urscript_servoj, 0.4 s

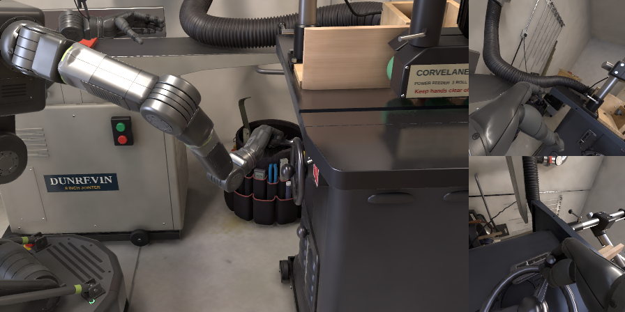R joints 73 71 -118 82 -79 -65 133, 563 -510 697, 86 -35 -36, 50 50 71, 0, tips 24 46 120, 16 55 125, 8 40 67, -10 38 59, -21 38 54. L joints 43 13 -44 133 -2 -68 100, 484 -63 944, 38 -87 -32, -92 -32 -22, 96, tips 15 12 123, 21 -106 124, 4 -106 125, -13 -107 122, -28 -104 102. Torso joints 156. Camera -405 -1277 1368, 62 61 -50, 69 -72 -2
servoj([1.2710, 1.2447, -2.0522, 1.4286, -1.3737, -1.1312, 2.3249]) # right
rq_move(255) # right
set_thumb([0.024, 0.046, 0.120]) # right
set_index([0.016, 0.055, 0.125]) # right
set_middle([0.008, 0.040, 0.067]) # right
set_ring([-0.010, 0.038, 0.059]) # right
set_little([-0.021, 0.038, 0.054]) # right
servoj([0.7536, 0.2326, -0.7741, 2.3262, -0.0318, -1.1830, 1.7408]) # left
rq_move(0) # left
set_thumb([0.015, 0.012, 0.123]) # left
set_index([0.021, -0.106, 0.124]) # left
set_middle([0.004, -0.106, 0.125]) # left
set_ring([-0.013, -0.107, 0.122]) # left
set_little([-0.028, -0.104, 0.102]) # left
set_torso([0.156])

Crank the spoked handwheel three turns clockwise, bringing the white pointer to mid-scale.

servoj([1.2889, 1.3175, -2.0481, 1.4850, -1.4048, -1.1145, 2.3291]) # right
set_thumb([0.018, 0.059, 0.113]) # right
set_index([0.018, 0.044, 0.121]) # right
set_middle([0.007, 0.043, 0.068]) # right
set_ring([-0.010, 0.038, 0.058]) # right
set_little([-0.021, 0.038, 0.055]) # right
servoj([0.7517, 0.2343, -0.7737, 2.3277, -0.0318, -1.1823, 1.7411]) # left
